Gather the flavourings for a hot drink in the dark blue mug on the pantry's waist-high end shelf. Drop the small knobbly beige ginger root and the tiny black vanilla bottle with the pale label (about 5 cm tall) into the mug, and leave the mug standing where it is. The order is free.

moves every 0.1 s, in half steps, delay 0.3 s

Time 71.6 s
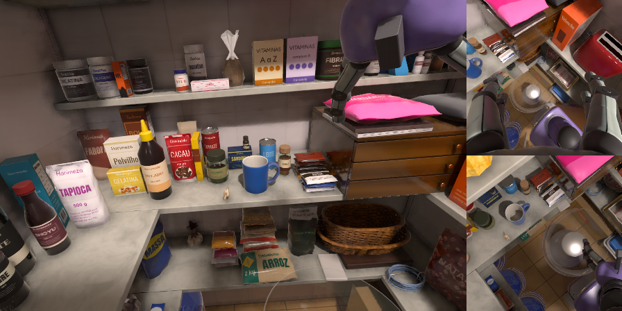C526 R547515313553576538573483434126t518426647i518574647m482574647r482426647e532502216

hold
R495504504t500506500i500494500m500494500r500506500
R487508512498496501500t500512500i500489500m500489500r500511500
R473518528497492502500t500511500i500489500m500489500r500511500
R458530544497488502500t500509499i500489499m500489499r500511499
R446540558495486504500t500506500i500489500m500489500r500511500
R438544564495484504500t500505500i500489500m500489500r500511500
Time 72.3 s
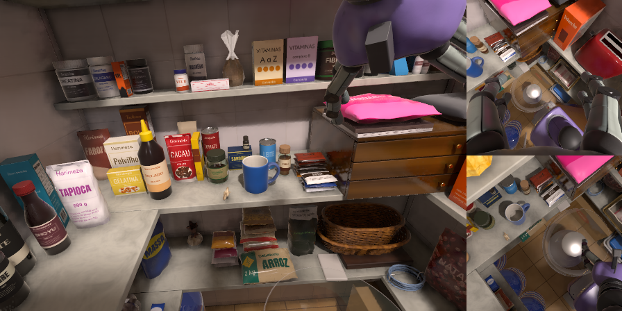C526 R545516315552576539574482436115t518435647i518565647m482565647r482435647e532501217

R435546566495482504500t500505500i500488500m500488500r500512500
R435546566494482505500t500507500i500489500m500489500r500511500
R436546565494482505500t500508500i500489500m500489500r500511500
R436548565495482504500t500508500i500488500m500488500r500512500
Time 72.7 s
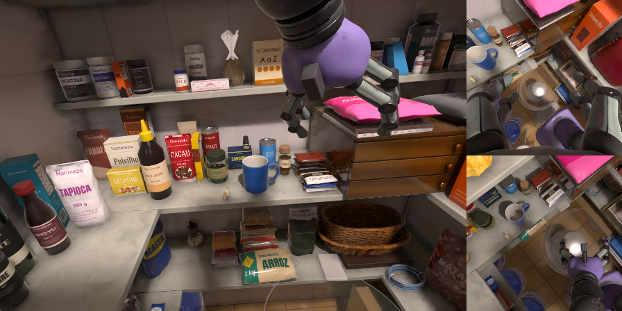C526 R533525328546579541581482445094t518443647i518553647m482553647r482447647e534498227

R436548565495484504500t500509500i500488500m500488500r500512500
R436550565495484504500t500509500i500490500m500490500r500510500
R438552564495484504500t500509500i500495500m500495500r500505500
R439556563495484504500t500510500i500497500m500497500r500503500
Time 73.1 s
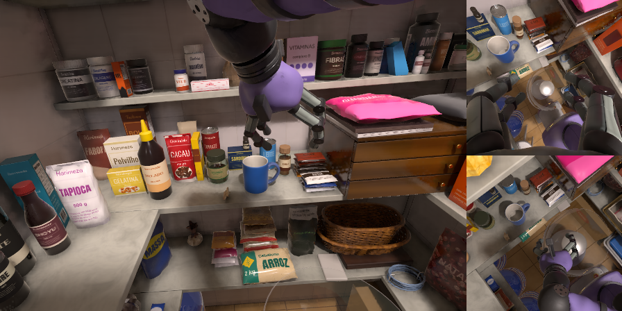C526 R516537345537583542589481458068t518454647i518537647m482537647r482463647e537495249

R441558561495484504500t500503500i500494499m500494499r500506499
R441562559496484505500t500512498i500480495m500480495r500520495
R443564557496486505500t500504500i500499500m500499500r500500499
R445566556495488504500t500509498i500493498m500493498r500507498
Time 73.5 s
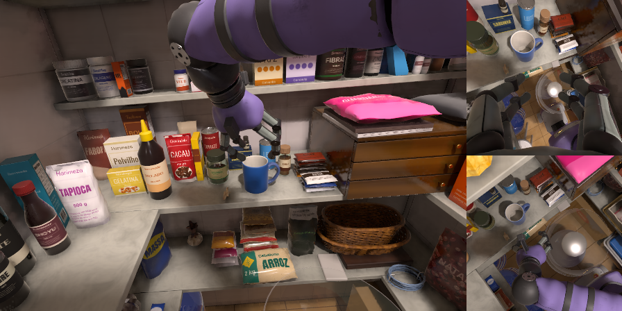C526 R504548357531585543593482468052t518464647i518532647m482532647r482468647e539497265

R449566553497488502500t500499501i500510502m500510502r500490502
R455564546500490503500i500507501m500507501
R465550534500492503500
R477534522498494501500
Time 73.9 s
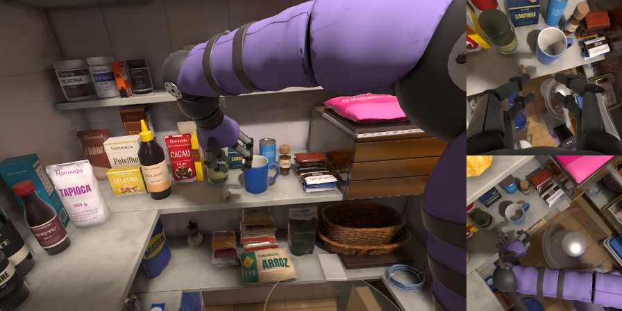C526 R490565372524587542596483479035t518472646i518523645m482523645r482476645e536505288

R488516511
hold
R500500500
hold
